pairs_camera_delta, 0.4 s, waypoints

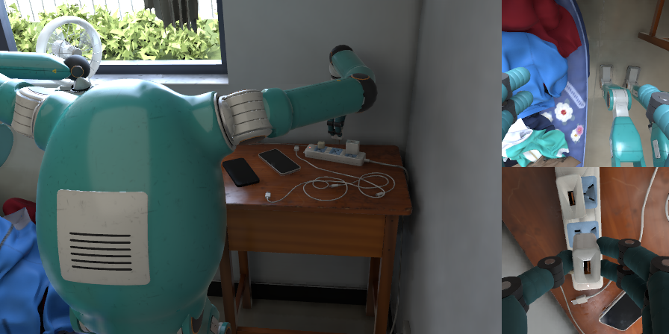R 275 -117 1654, 3 88 47, -45 43 -78, 16, tips 0 -16 145, 12 17 146, -12 17 146. L -469 -71 1565, 5 87 50, 99 2 -13, 95, tips 0 57 146, 12 -56 146, -12 -56 146. Base. Camera 1585, -5 -87 -50

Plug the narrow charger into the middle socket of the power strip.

R: position x=+1 y=+17 z=+19 rotation rx=-0.1 ry=-1.2 rz=-0.8 grip=-14 thumb thumb_x=+0 thumb_y=+25 thumb_z=-13 index index_x=+0 index_y=-22 index_z=-9 middle middle_x=+0 middle_y=-21 middle_z=-9 | L: position x=-1 y=+0 z=-1 rotation rx=+0.0 ry=+0.4 rz=+0.3 grip=+1 thumb thumb_x=+0 thumb_y=+0 thumb_z=+1 index index_x=+0 index_y=+0 index_z=+1 middle middle_x=+0 middle_y=+0 middle_z=+1 | base forward=-1 left=+0 turn_left=+0.0
